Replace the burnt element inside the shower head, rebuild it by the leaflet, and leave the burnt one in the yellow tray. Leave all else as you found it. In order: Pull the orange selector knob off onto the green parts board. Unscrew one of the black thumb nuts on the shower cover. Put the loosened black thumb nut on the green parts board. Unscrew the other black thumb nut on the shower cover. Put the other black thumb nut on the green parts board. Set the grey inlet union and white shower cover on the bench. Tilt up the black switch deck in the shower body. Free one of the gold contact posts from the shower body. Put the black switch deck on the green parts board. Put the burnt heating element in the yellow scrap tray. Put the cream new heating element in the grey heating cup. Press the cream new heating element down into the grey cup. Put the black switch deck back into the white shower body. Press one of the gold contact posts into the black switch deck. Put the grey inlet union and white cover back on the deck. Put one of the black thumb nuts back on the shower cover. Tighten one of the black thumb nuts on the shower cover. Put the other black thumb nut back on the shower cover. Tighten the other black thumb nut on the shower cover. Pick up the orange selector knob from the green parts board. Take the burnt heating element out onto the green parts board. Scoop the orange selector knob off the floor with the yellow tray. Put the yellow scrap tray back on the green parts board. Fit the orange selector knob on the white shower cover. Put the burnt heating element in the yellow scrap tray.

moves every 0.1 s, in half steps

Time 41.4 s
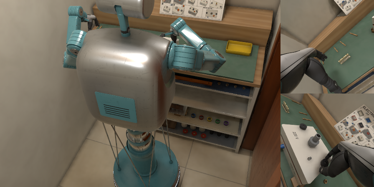C548 R526765585500600500504500600018t516524624i515571626m506544574e568732502 L401750616500600500467500405096t515512623i521394624m504394625e380742536

R500500500500566500500
R497500499500564500500
R498500501499544498500
R498500501
hold
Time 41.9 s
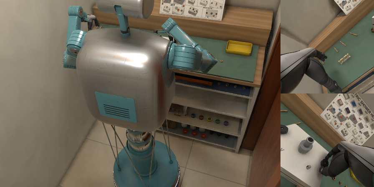C548 R526765585500600500540500591018t516524624i515571626m506544574e559735505 L401750616500600500467500405096t515512623i521394624m504394625e380742536

R500500500500500500500
R500500500
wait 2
Rt500504500i500495500
Ri500494500
Rt499504500i500494500
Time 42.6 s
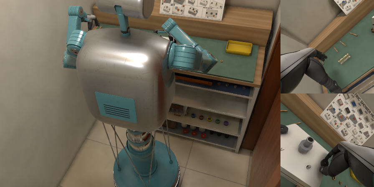C548 R526765585500600500541500591014t516526624i515568626m506544574e559735505 L401749615500600500467500405096t515512623i521394624m504394625e380742536

Rt499504500i500498499
Rt499500500i500497499
Rt500504499i501493498m500500499
Rt501508498i502489498m500500497
Rt501510497i502488497
Rm500500497
Ri501488497m500500497
Rm500500497
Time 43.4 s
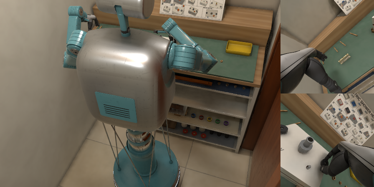C548 R526765585500600500541500591011t516528624i515565625m507544570e559735505 L401750616500600500467500405096t515512623i521394624m504394625e380742536

Rm500500497
hold
Rm500500497
hold
hold
Rm500500497
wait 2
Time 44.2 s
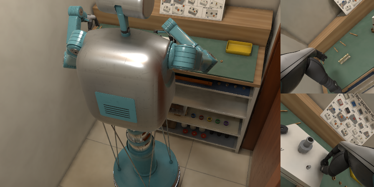C548 R526765585500600500540500591011t516528624i515565626m507544564e559735505 L401750616500600500467500405096t515512623i521394624m504394625e380742536

hold
R500500500
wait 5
R500500500500488500500
R500500500500460500500
R500500500500434500500
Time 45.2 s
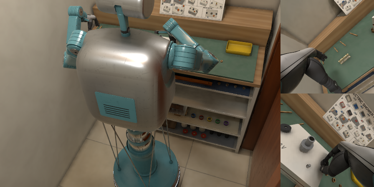C548 R526765585500600500529500596012t516528624i515565626m507544563e562735504 L401750616500600500467500405096t515512623i521394624m504394625e380742536

R499500498500426500500
R499500498500432500500
R500500500500438500500
R500500500500440500500
R500500500498442501500
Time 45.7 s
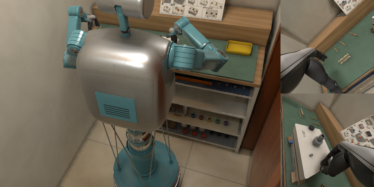C548 R526765585501600501470500595012t516527624i515565625m507544563e571730501 L401749615500600500467500405096t515512623i521394624m504394625e380742536

R500500500498444501500
R499500498500444500500
R501500497501444502500
R502500499500444500500
R500500500500442500500
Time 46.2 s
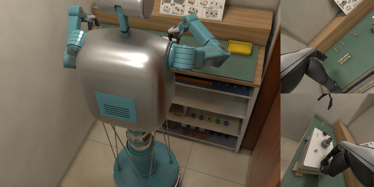C548 R526765585500600500428500569012t516527624i515565626m507544563e573725504 L401750616500600500467500405096t515512623i521394624m504394625e380742536

R500500500500440500500
R500498500500438500500
R500500500499440498500
R500500500499444498500
R500500500500450500500
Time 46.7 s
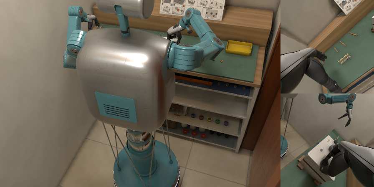C548 R526765585500600500403500523012t516527624i515565626m507544563e566720514 L401749616500600500467500405096t515512623i521394624m504394625e380742536

R500500500500452500500
R500500500500452500500
R500500500499462498500
hold
hold
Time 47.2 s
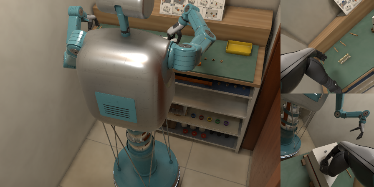C548 R526764585500600500401500490012t516527624i515564625m507544563e558714521 L401750616500600500467500405096t515512623i521394624m504394625e380742536

R500500500502500499500
hold
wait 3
R500498500t499510498m500501499
hold
hold
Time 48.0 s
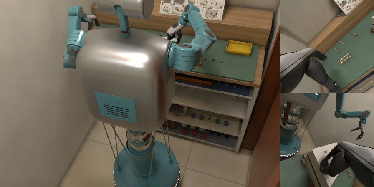C548 R526764585500600500401500490012t516527624i515564625m507545562e558714521 L401750616500600500467500405096t515512623i521394624m504394625e380742536

R500498500
R500496500
hold
R500500500
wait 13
R500500500
hold
hold
Rt500505499i501495499
Rt500501500i500500501
Rt500499500i500501500
Rt500498500i500501500
Rt500498500i500502499
Rt500497500i500503500
Rt500497500i500504500
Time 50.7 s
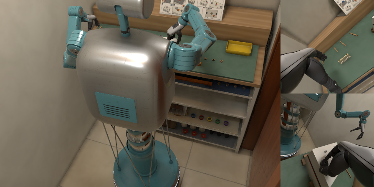C548 R526764585500600500401500490017t516524624i515567626m507545562e558714521 L401750616500600500467500405096t515512623i521394624m504394625e380742536

Rt500498500i500504500m500499504
Rm500499506
Ri500501500
Rm500500506
Rt499500500m500500506
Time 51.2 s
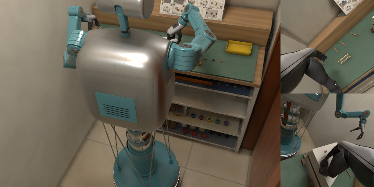C548 R526764585500600500401500490020t516522624i515571626m507544569e558714521 L401750616500600500467500405096t515512623i521394624m504394625e380742536

Rm500500502
Rm499500502
Rm499500502
hold
Rm500500502
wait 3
R500500500500510500500
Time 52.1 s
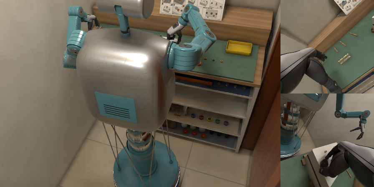C548 R526764585500600500401500490020t515522624i515571626m506543574e558714521 L401750616500600500467500405096t515512623i521394624m504394625e380742536

R500500500500528500500
R500500500500542500500
R502502499500548500500
R502500499500550500500
R500500500501554502500
